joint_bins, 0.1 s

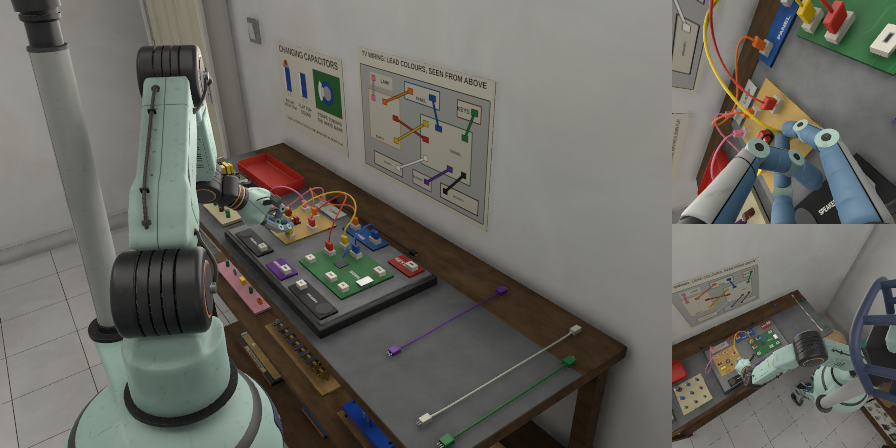R joints -64 47 102 -88 45 -41, 397 458 81, 74 0 -68, -68 1 -74, 13, tips 0 28 100, 7 2 146, -8 2 146. Torso joints 320. Base. Camera -115 -676 758, 43 76 -49, 84 -53 -8

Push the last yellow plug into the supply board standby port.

128 128 128 128 128 128 31 128 128 128 128 128 128 128 128 128 128 128 128 128
